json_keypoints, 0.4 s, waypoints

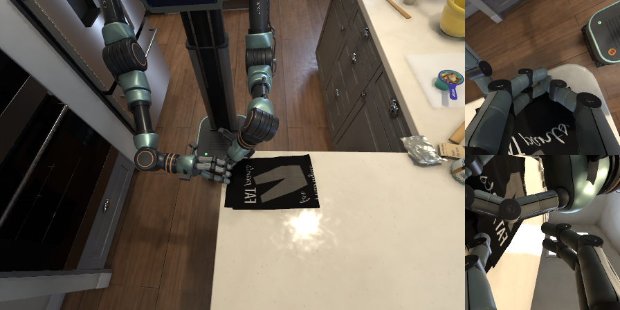R 614 159 1018, 8 99 -13, -4 13 99, 68, tips 0 -78 144, 12 7 145, -12 7 145. L 549 146 946, 3 -47 -88, -88 40 -24, 0, tips 0 6 145, 12 -2 146, -12 -2 146. Camera 859 242 1586, -47 -11 -88, -6 99 -9
{"right": {"points": [604.3, 40.0, 1033.4, 615.2, 152.7, 974.3, 612.0, 164.5, 1061.0], "thumb": [0.0, -78.2, 143.6], "index": [11.5, 6.5, 145.2], "middle": [-11.5, 6.5, 145.2]}, "left": {"points": [544.7, 202.4, 1052.0, 539.8, 150.3, 943.5, 557.5, 142.3, 948.4], "thumb": [0.0, 5.6, 144.6], "index": [11.5, -2.1, 145.9], "middle": [-11.5, -1.8, 145.8]}}

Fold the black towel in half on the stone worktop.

{"right": {"points": [600.8, 39.6, 1026.0, 614.4, 153.4, 973.0, 611.4, 162.9, 1051.0], "thumb": [0.0, -77.8, 144.5], "index": [11.5, -3.0, 140.3], "middle": [-11.5, -3.0, 140.3]}, "left": {"points": [544.8, 202.5, 1051.8, 539.8, 150.4, 943.3, 557.5, 142.4, 948.2], "thumb": [0.0, -0.1, 142.0], "index": [11.5, 2.5, 143.9], "middle": [-11.5, 1.7, 144.0]}}
